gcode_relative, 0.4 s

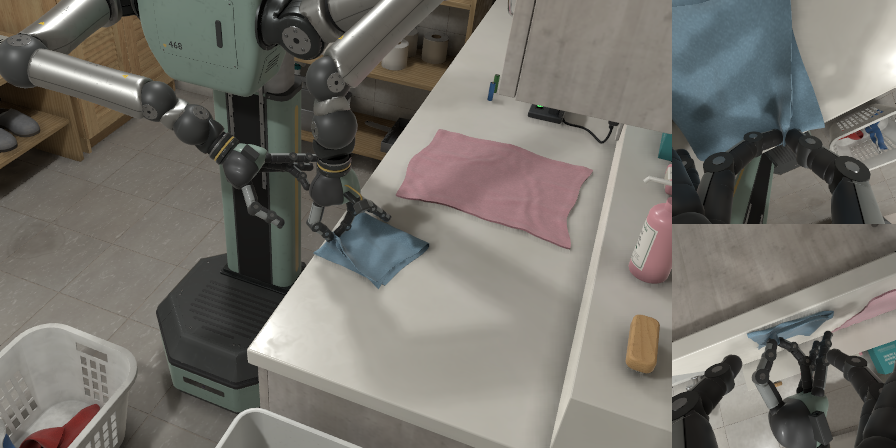R 362 340 966, -6 84 -54, -96 11 27, 82, tips 0 -51 145, 23 103 129, 0 49 146, -23 103 129. L 377 438 935, -3 2 -100, 81 -59 -3, 1, tips 0 10 144, 23 -104 128, 0 -8 144, -23 -96 134. Camera 1322 825 1759, -73 -30 -62, -40 92 3

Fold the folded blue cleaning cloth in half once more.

T1 G91 G1 X-0.5 Y0.3 Z0.1 A0.0 B0.0 C0.0 S82.1
T2 G91 G1 X-3.6 Y6.2 Z7.1 A-5.4 B-7.6 C0.6 S0.0
